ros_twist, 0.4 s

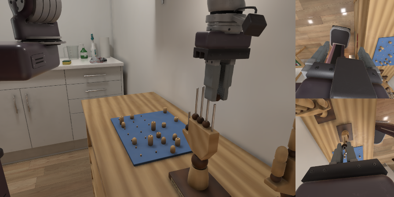R -173 -622 276, 1 1 -100, -24 97 1, 16. L 346 -48 276, 0 0 -100, 0 -100 0, 94. Base. Camera -555 -450 394, 95 -7 -31, -8 -100 0

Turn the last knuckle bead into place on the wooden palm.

right_twist: {linear: {x: -0.002, y: 0.000, z: -0.020}, angular: {x: 0.00, y: 0.00, z: 0.00}}
right_gripper: {position: 0.000}
left_twist: {linear: {x: 0.000, y: 0.000, z: 0.000}, angular: {x: 0.00, y: 0.00, z: 0.00}}
left_gripper: {position: 0.094}
cmd_vel: {linear: {x: 0.000, y: 0.000}, angular: {z: 0.000}}
